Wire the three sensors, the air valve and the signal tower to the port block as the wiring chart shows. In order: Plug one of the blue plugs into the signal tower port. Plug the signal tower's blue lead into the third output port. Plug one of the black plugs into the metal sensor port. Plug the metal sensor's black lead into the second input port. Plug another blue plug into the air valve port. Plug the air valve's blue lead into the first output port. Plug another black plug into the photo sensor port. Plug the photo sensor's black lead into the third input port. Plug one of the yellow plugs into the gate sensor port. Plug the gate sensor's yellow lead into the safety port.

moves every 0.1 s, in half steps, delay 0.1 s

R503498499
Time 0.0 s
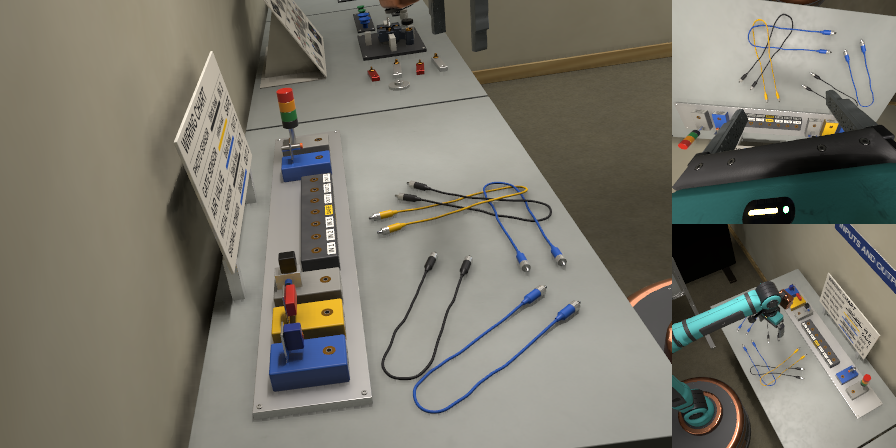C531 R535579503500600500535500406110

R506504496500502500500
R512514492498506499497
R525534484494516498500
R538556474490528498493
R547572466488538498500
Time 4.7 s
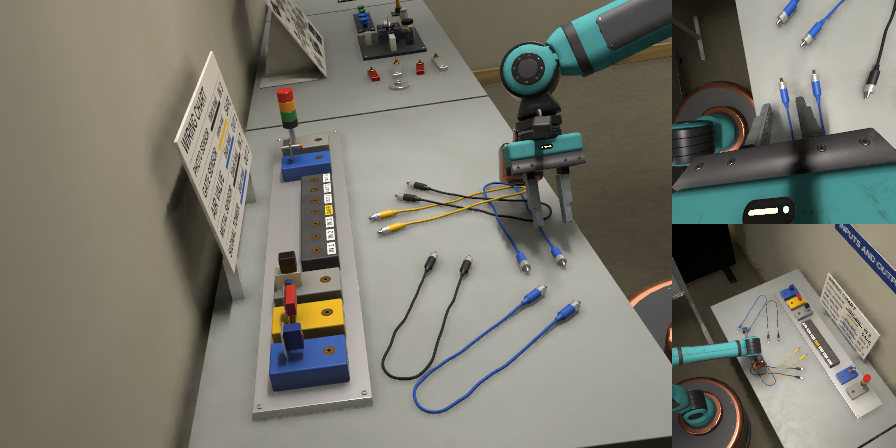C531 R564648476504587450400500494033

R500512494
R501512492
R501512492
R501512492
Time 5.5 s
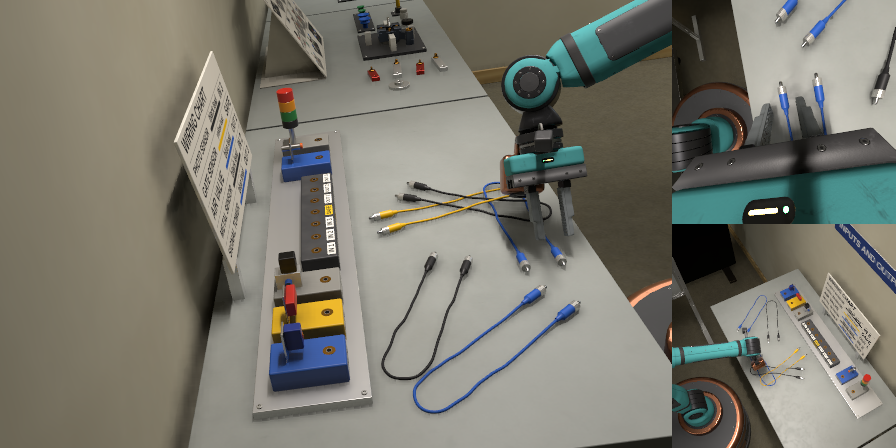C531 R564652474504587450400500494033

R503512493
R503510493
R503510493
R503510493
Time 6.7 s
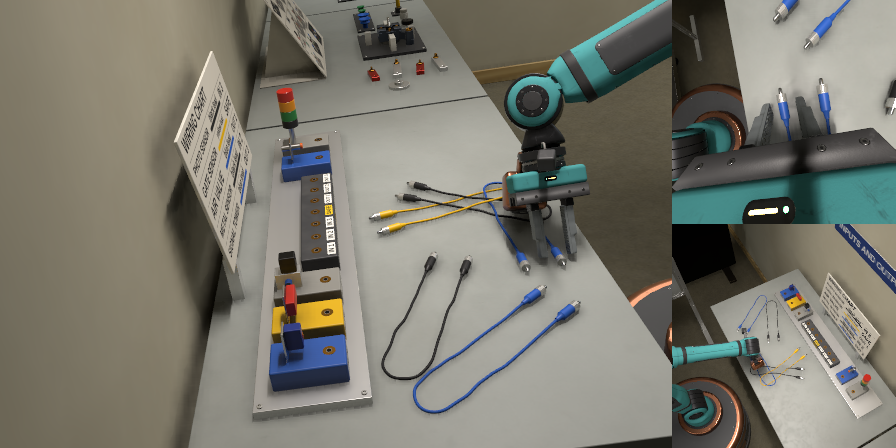C531 R564658470504587450400500494033

hold
R502498501499502502467
hold
hold
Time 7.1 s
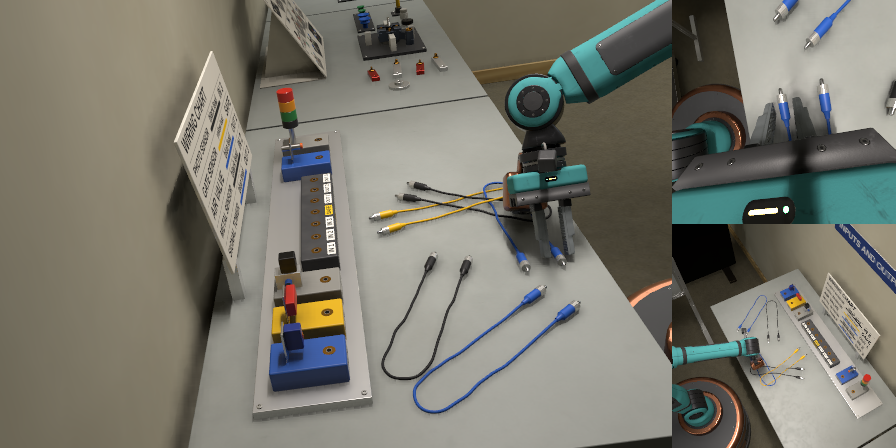C531 R564658470503587450400500494015

R500498500500500500500
hold
hold
hold
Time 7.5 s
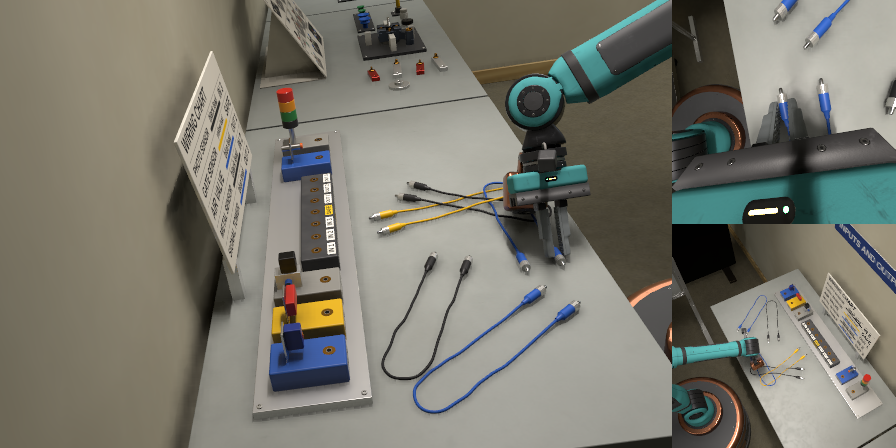C531 R564658470503587450400500494013

hold
R503490497
R505480493
R505462481
R506446466499498502500
R503438452500494511500
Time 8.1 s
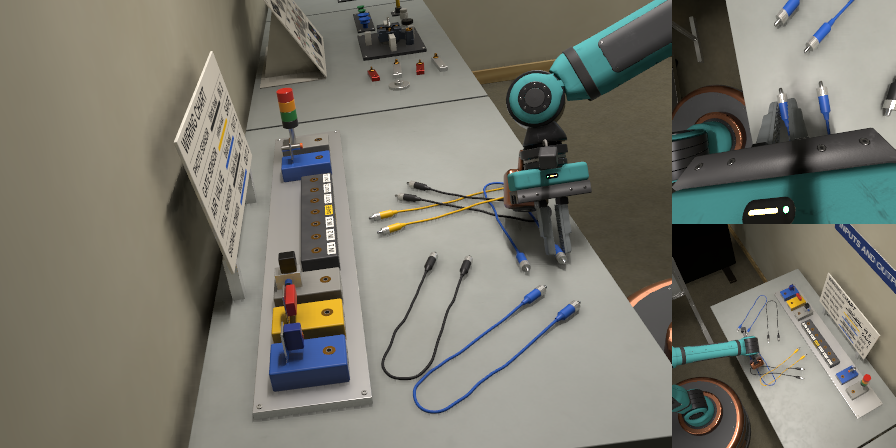C531 R565655469503587450400500494013

R500438442501488520500
R498440437502484529500
R497442433503480533500
R494442431503478537500
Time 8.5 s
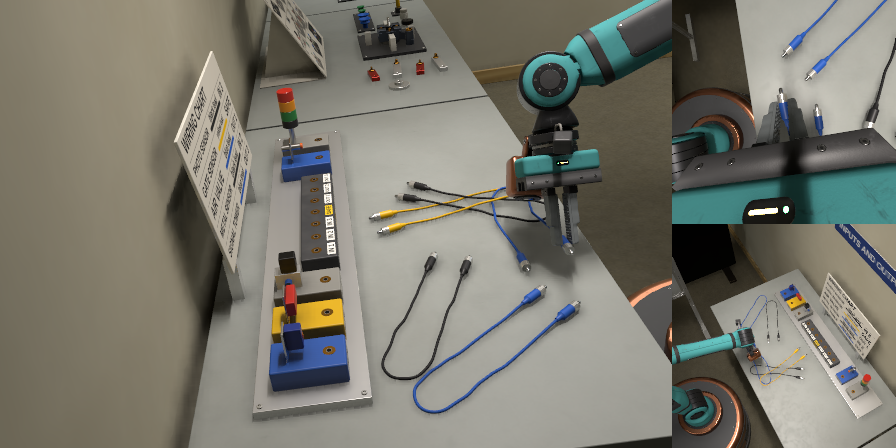C531 R565646461499587451401492489013

R493442433502478539500
R490440434500478540500
R488438436498478540500
R485434439498478540500
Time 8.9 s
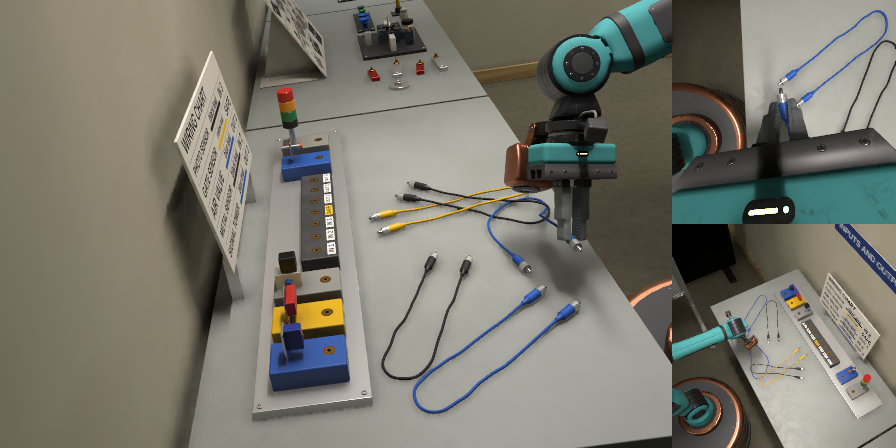C531 R563638451487587452406473477013

R482434440497480537500
R480430445496482535500
R478426449496482533500
R476422457496484528500
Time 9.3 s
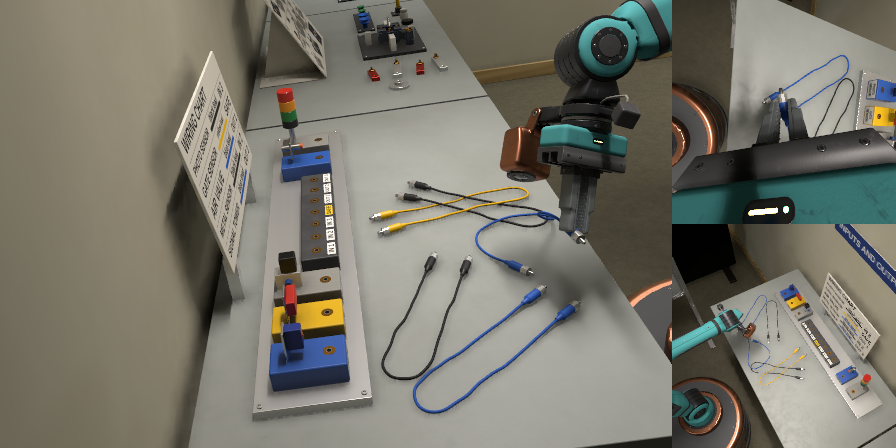C531 R560627440474582449418453467013

R475422463497488525500
R480434473496490518500
R485450482498494512500
hold
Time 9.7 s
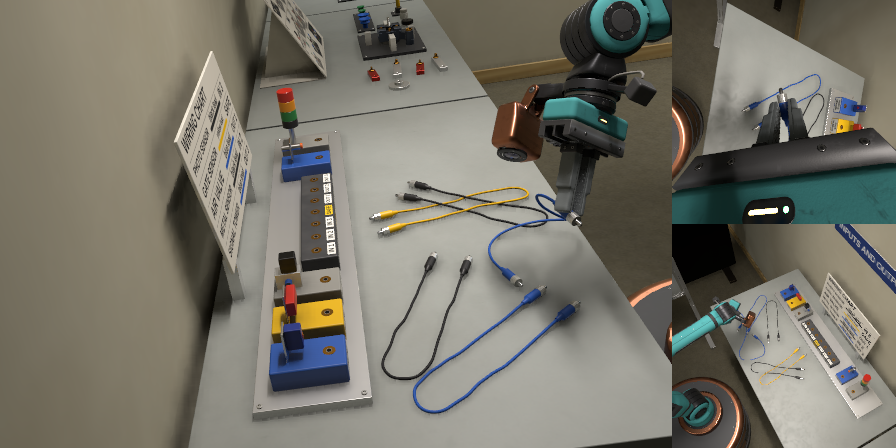C531 R556617435468578446426444462013

R497484497
hold
hold
hold
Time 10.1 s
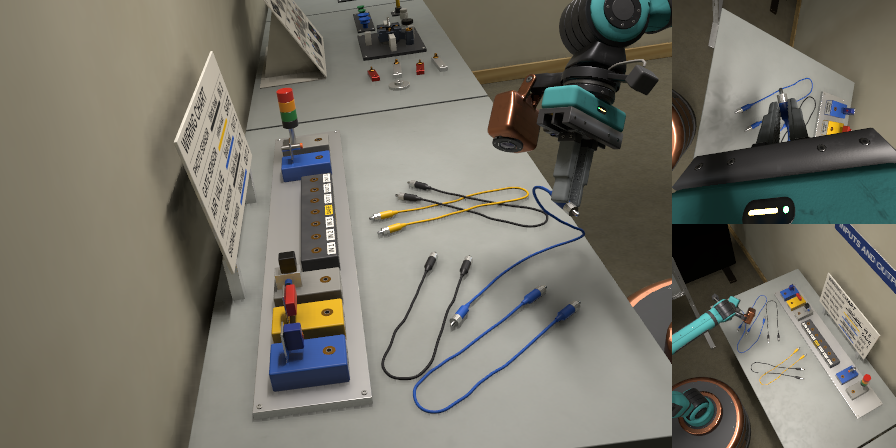C531 R555613434467577445429442461013

hold
hold
hold
hold
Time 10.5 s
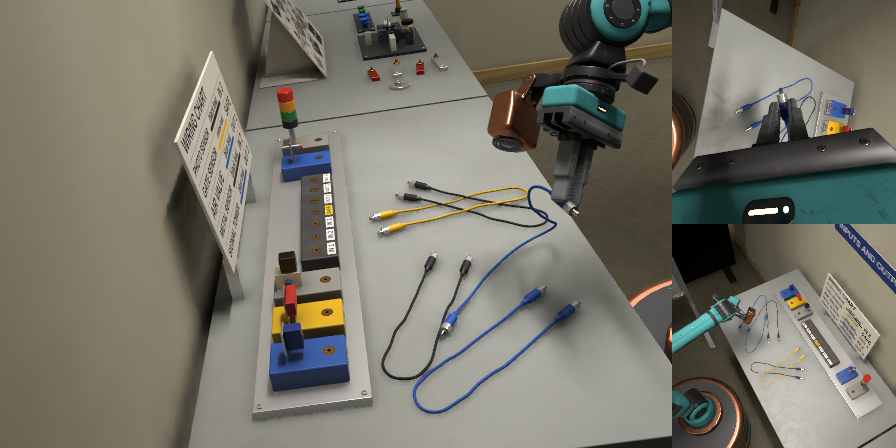C531 R555613434467577445429442461013

hold
hold
hold
hold
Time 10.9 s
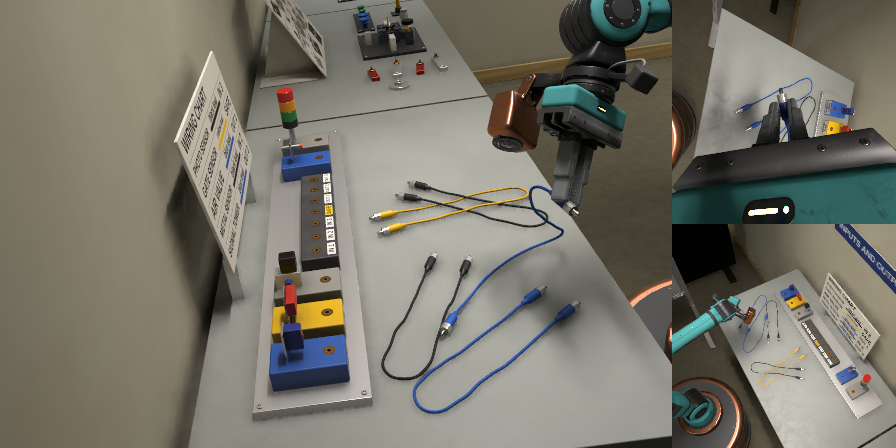C531 R555613434467577445428442461013

hold
R501498503
R496498511499500502500
R491498524499498504500
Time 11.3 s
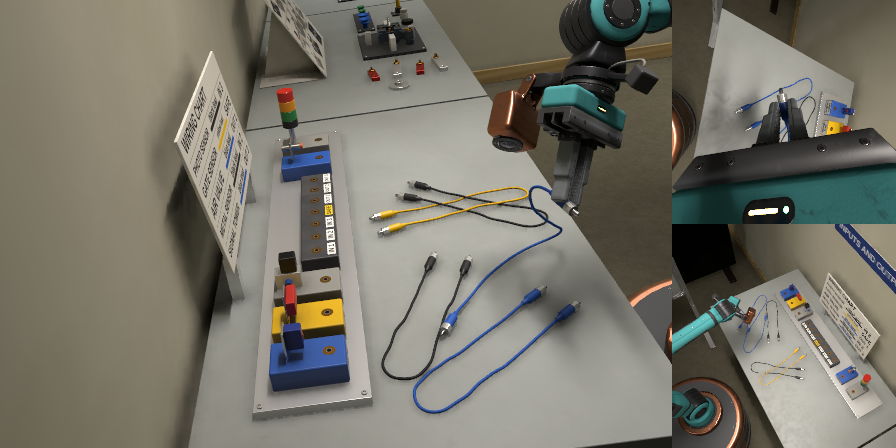C531 R555613434467577445429442461013

R475496548500496506500
R464496572503494510500
R456498590504492512500
R452500599505492515500
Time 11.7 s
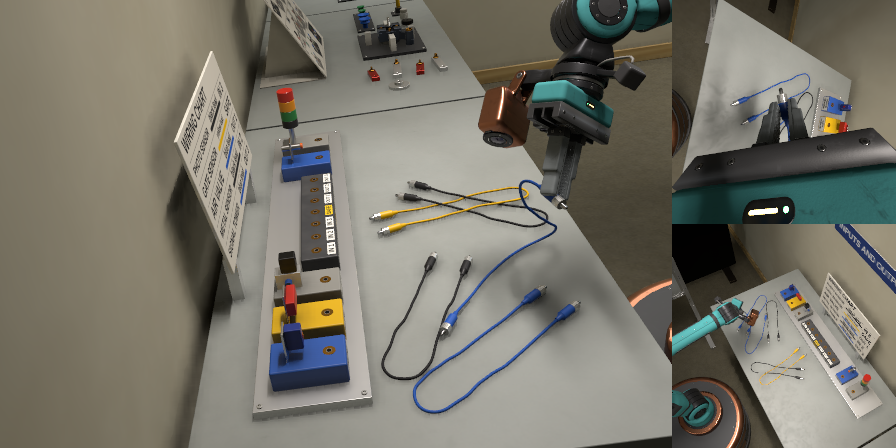C531 R552613440466576444431440460013

R451500601504492517500
R451502601504492517500
R451502601504492517500
R454504600506490517500
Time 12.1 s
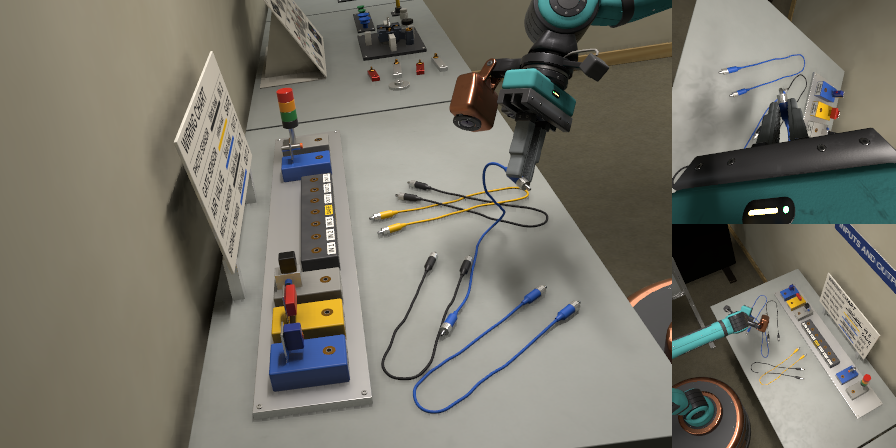C531 R544613455463574444438435456013

R454504600506490519500
R452506599507490520500
R452506599507492520500
R449506603507492520500
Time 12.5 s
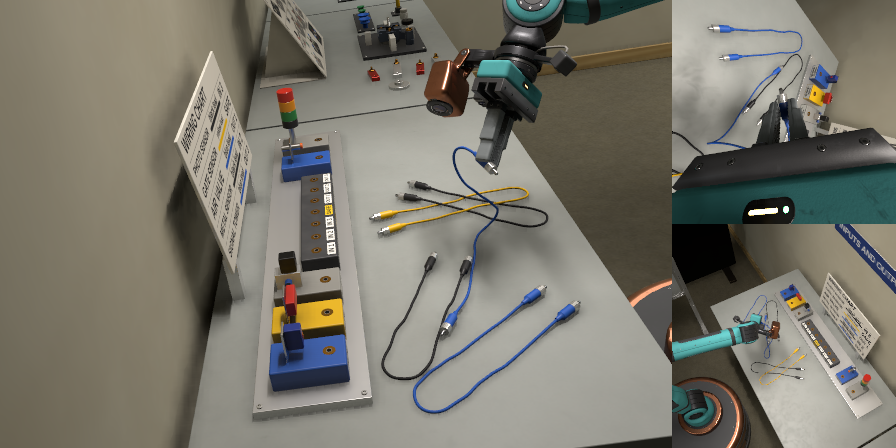C531 R537614470459572444447431451013

R451504603509492522500
R448504604509492522500
R448502604511492523500
R449502603511494523500
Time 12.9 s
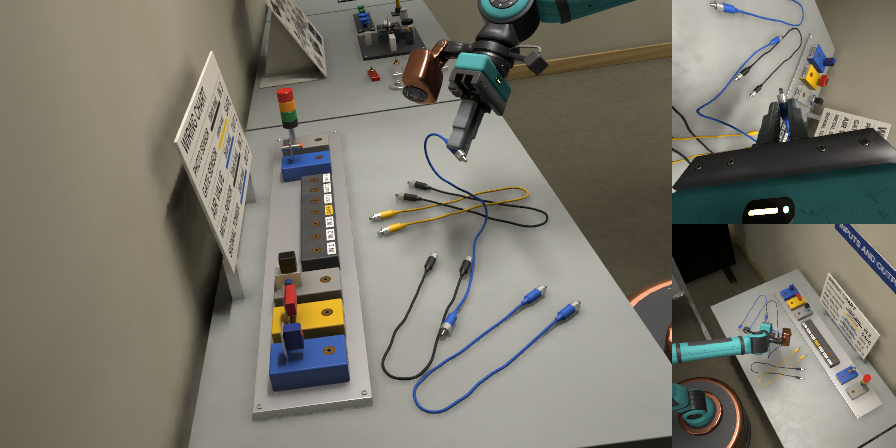C531 R529615486453569445457428446013

R447504602512494524500
R448504600512494524500
R449504601514494525500
R450506599516494525500
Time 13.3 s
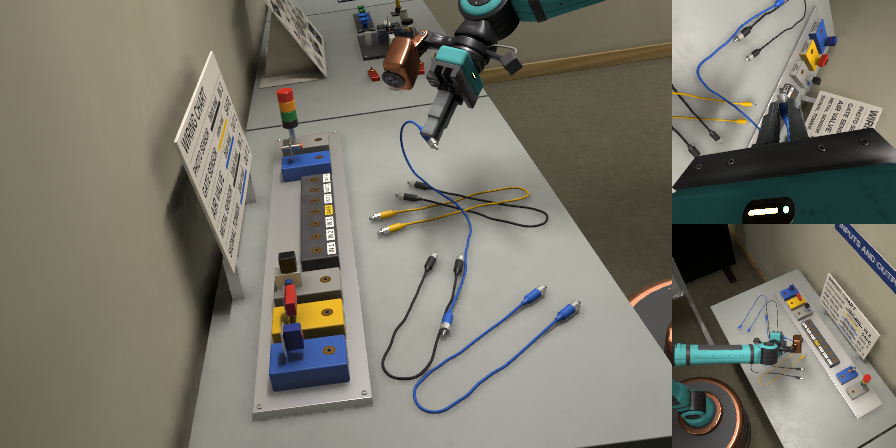C531 R520616502447566447469427440013

R451508601518494526500
R451508601519494524500
R451506601521496525500
R451504601521496525500
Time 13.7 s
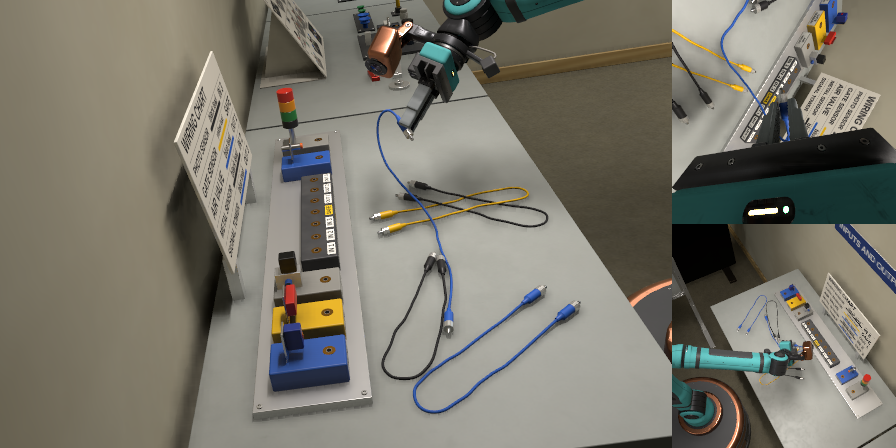C531 R511617520440563451482429431013

R451506601522498526500
R449506601522498526500
R449506603525498524500
R449508603527498525500
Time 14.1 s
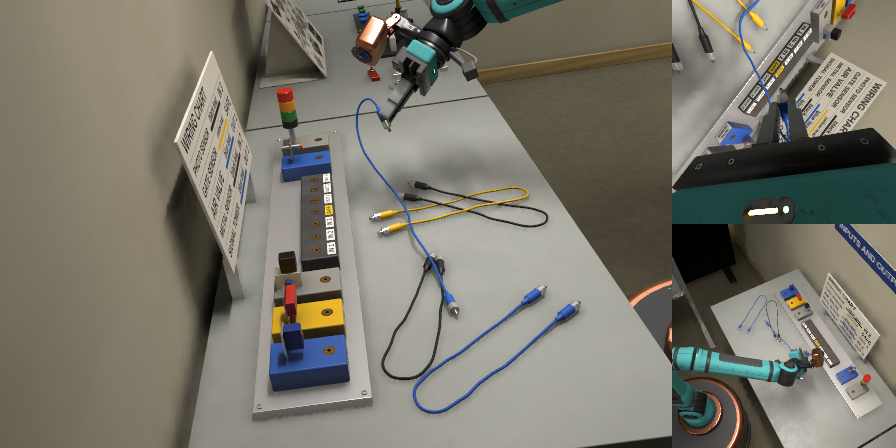C531 R503618536432560457493436423013

R448508604529498524500
R448508604531500525500
R447510602534502523500
R446510599536502524500
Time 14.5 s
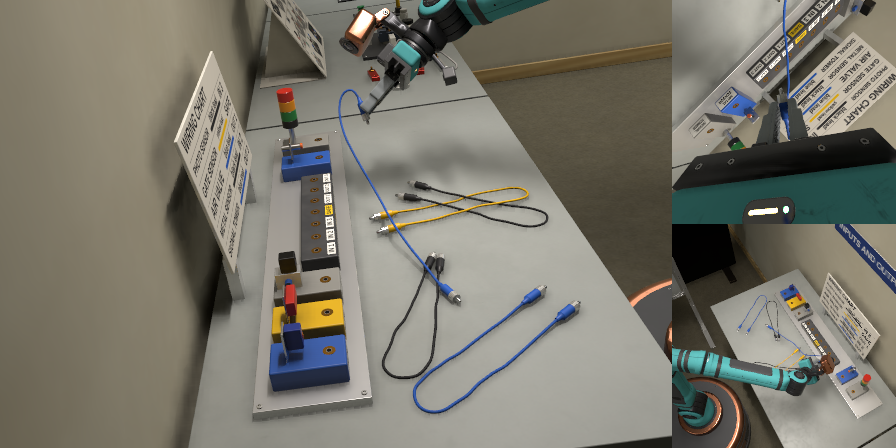C531 R496620550426557464500447415013

R446514599539502521500
R443516600540502519500
R443518600542504518500
R443520600545506517500
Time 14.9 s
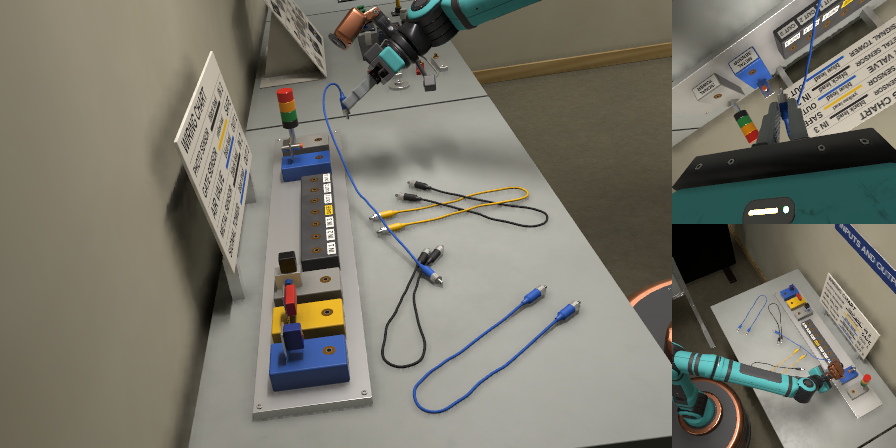C531 R486623568419554477506468406013

R446528597548506516500
R448536594546506513500
R451552580535506509500
R456564565524504505500
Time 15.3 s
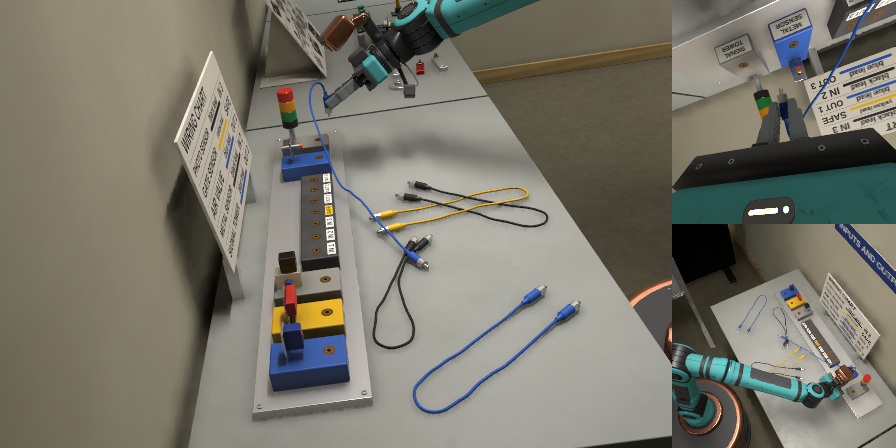C531 R478627582415552490505489401013

R467560541
R481548523
R493526508
hold
